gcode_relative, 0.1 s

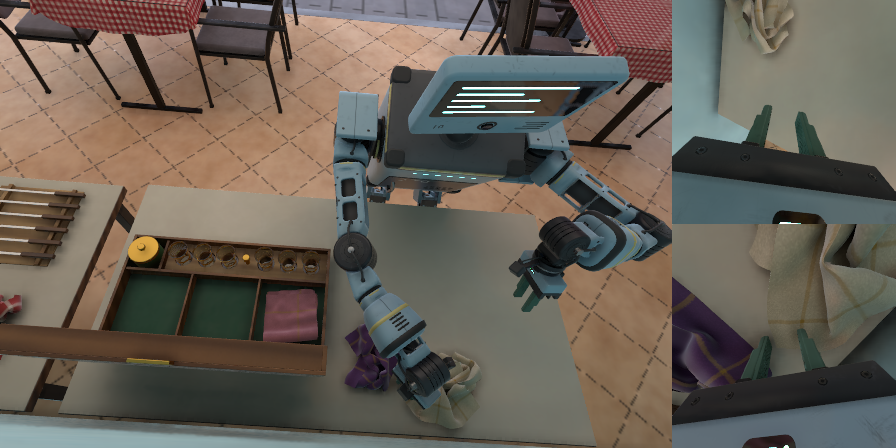R 667 -58 16, 4 2 -100, 74 67 4, 37. L 469 199 199, 34 0 -94, -93 -9 -34, 34. Base. Camera 772 -302 1022, -50 3 -86, -6 100 6

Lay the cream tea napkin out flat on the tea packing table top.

T1 G91 G1 X0.1 Y-0.2 Z-2.5
